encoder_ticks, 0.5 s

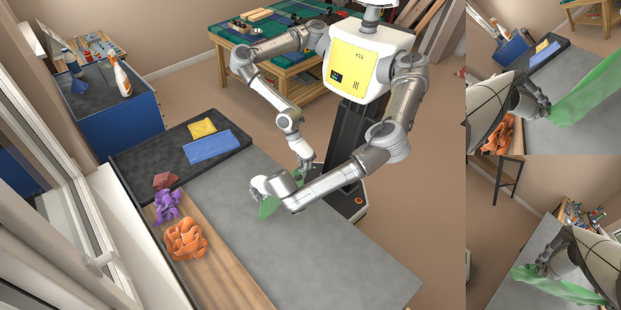R joints 85 31 -100 115 61 -30 24, 481 124 168, 0 0 -100, -1 100 0, 0, tips 16 36 134, 24 50 134, 6 51 135, -11 52 131. L joints 79 41 -104 54 -27 54 90, 720 130 169, 0 0 -100, -1 100 0, 0, tips 17 -43 135, 25 -55 136, 7 -55 135, -11 -52 132. Torso joints 792. Base. Camera 1138 607 1061, -37 -59 -72, -81 59 -7
3019,2402,911,3354,2745,1710,2321,0,16,36,134,24,50,134,6,51,135,-11,52,131,2950,2519,868,2659,1738,2659,3067,0,17,-43,135,25,-55,136,7,-55,135,-11,-52,132,792,0,0,2048

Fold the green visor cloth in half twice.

3019,2402,911,3355,2745,1710,2321,0,17,46,132,23,45,133,6,48,133,-11,52,131,2950,2519,868,2659,1738,2659,3067,0,20,-65,126,22,-41,130,6,-48,132,-11,-52,132,792,0,0,2048
